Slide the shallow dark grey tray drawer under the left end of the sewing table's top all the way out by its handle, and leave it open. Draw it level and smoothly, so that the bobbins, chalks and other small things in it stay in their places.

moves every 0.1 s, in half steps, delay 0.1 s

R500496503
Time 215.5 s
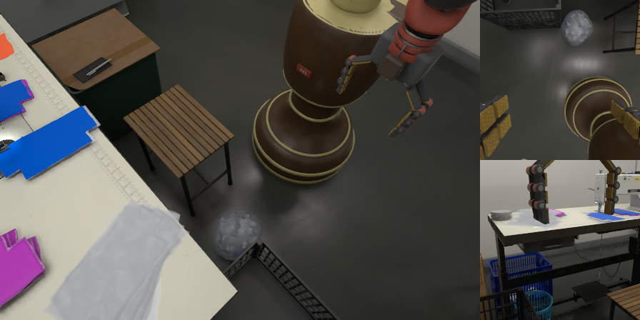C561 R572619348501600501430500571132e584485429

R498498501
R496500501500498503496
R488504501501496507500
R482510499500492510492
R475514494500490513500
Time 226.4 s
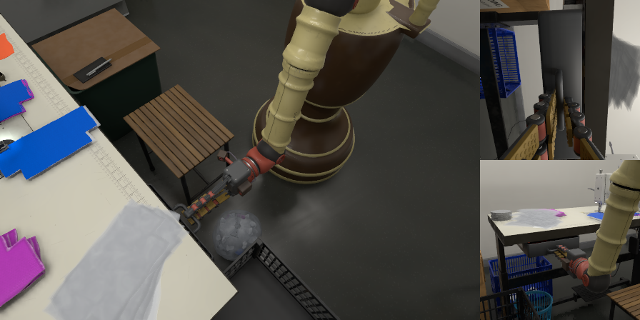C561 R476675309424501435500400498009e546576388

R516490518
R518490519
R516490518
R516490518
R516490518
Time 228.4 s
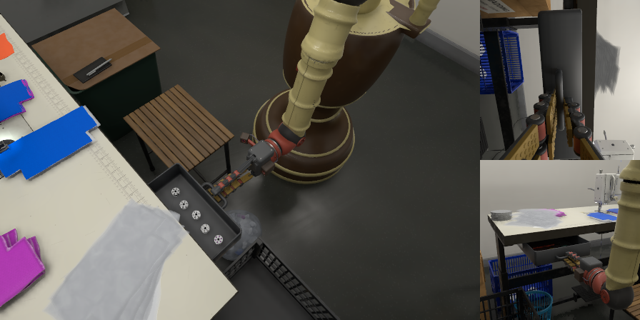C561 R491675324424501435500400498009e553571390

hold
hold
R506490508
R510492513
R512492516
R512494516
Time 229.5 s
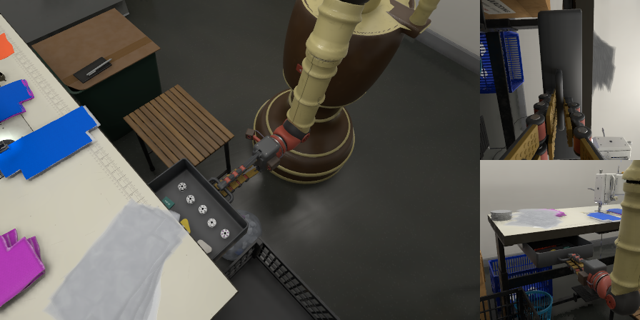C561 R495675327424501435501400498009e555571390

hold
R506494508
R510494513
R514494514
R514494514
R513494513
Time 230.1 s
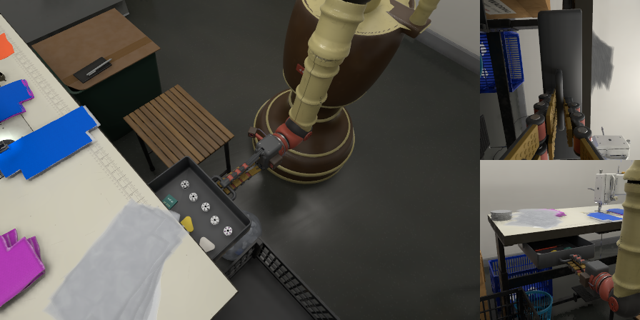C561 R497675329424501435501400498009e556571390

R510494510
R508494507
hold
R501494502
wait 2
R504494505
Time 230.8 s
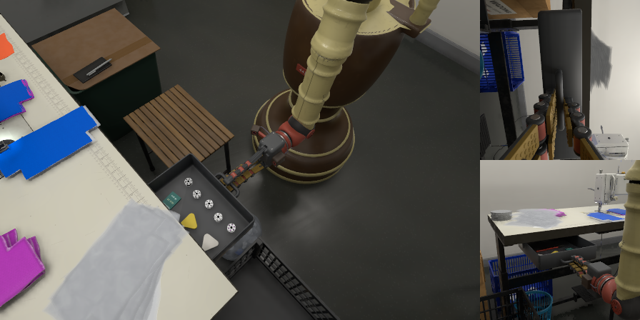C561 R499675331424501435501400498009e557571390

R507494509
R511494514
R514494517
R514494517
R511494514
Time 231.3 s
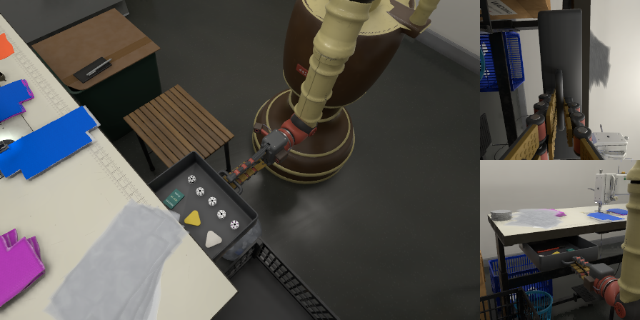C561 R501675333424501435501400498009e558570391

hold
R501494504
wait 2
R503494508
R509496511
R511494514
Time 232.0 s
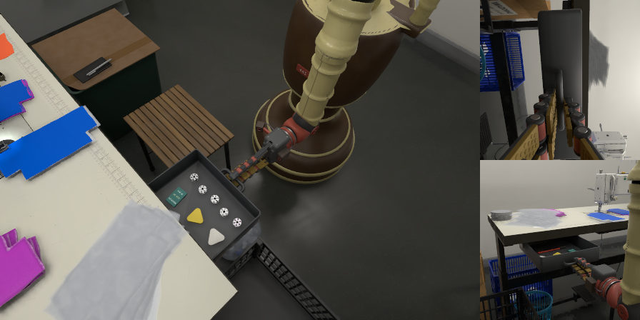C561 R503675335424501435501400498009e559570391

R514494514
R513494513
R511494511
R506494508
hold
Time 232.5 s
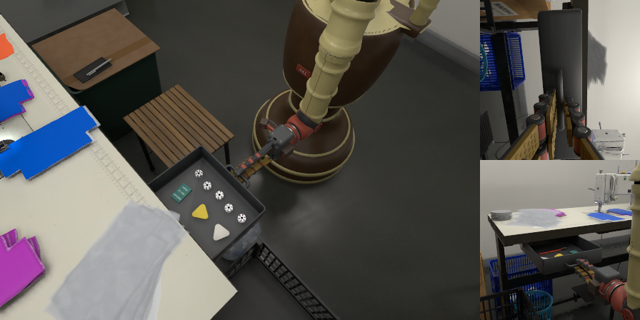C561 R506675338424501435501400498009e561570391

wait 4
R501496502
hold
hold
R505496506
R509496511
R514496514
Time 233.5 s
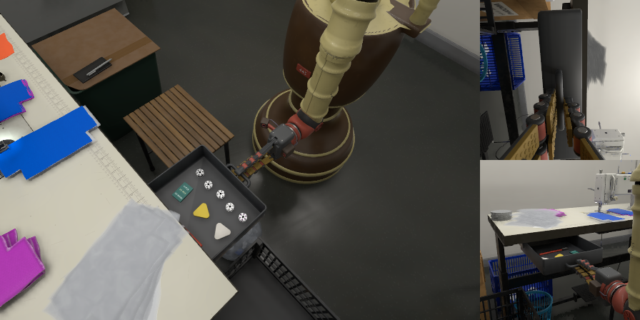C561 R506675338424501435501400498009e561570391

R515496516
R512496516
R511496514
R512496516
hold
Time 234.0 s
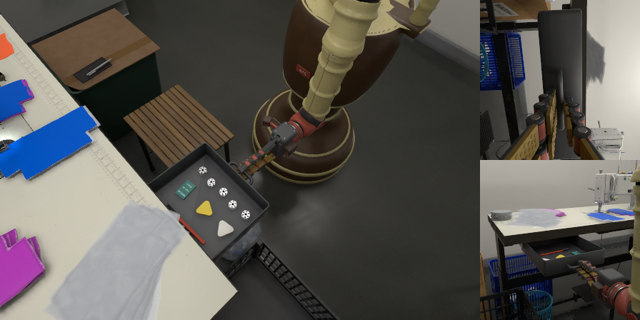C561 R508675340424501435501400498009e562570391

hold
R512496516500500500526
hold
hold
hold
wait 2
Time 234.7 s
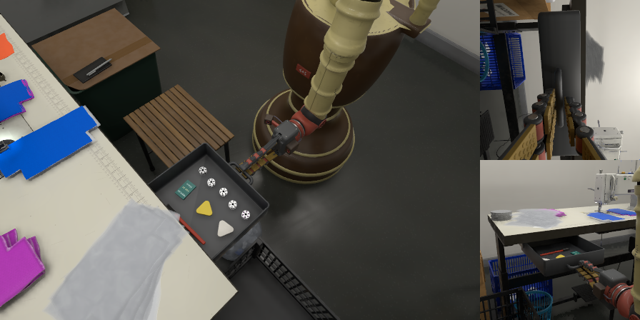C561 R510675342424501435501400498016e563569391

hold
hold
R501496504
R503496508
R509496511500500500507
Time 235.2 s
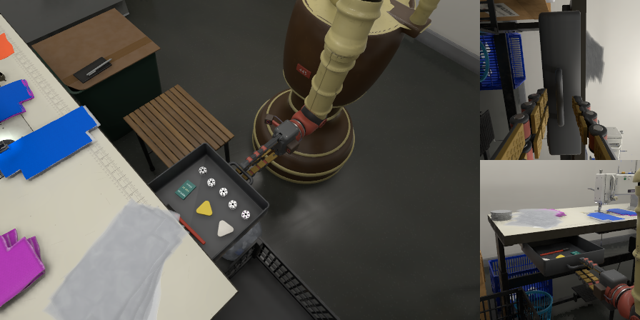C561 R510675342424501435501400498035e563570391

R514494514
R519492518500500500514
R525492521
R527494525498500501520
R525494526
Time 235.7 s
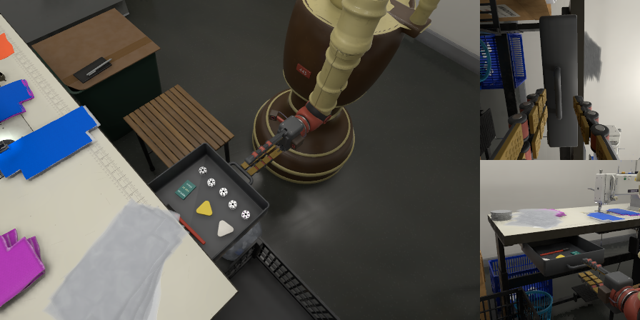C561 R514674345424501435501400498042e566569391

R525494526500500500513
R525494526
R524494524498500501509
R520494522
R516494518500500500504
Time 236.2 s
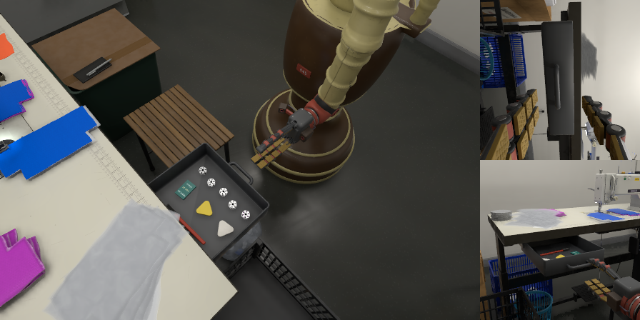C561 R521673352424501435501400498066e571569392

R511494511
R505494509
R501496504
hold
hold
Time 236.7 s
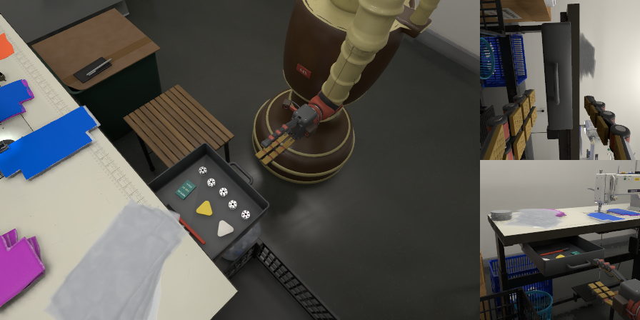C561 R524673354424501435501400498070e573568392

hold
hold
hold
R500498503
hold
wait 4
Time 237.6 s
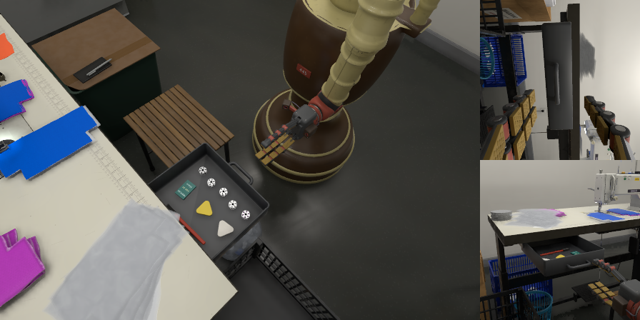C561 R524673355424501435501400498070e573569392

hold
hold
hold
hold
hold
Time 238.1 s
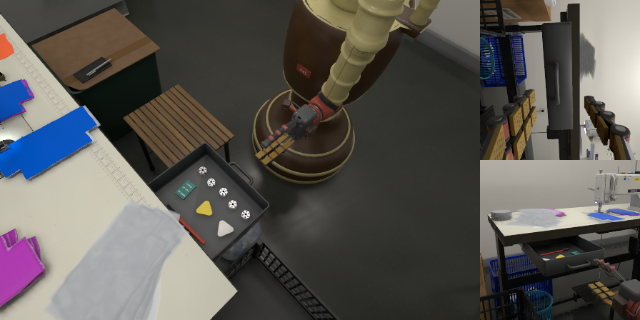C561 R524673355424501435501400498070e573569392

done
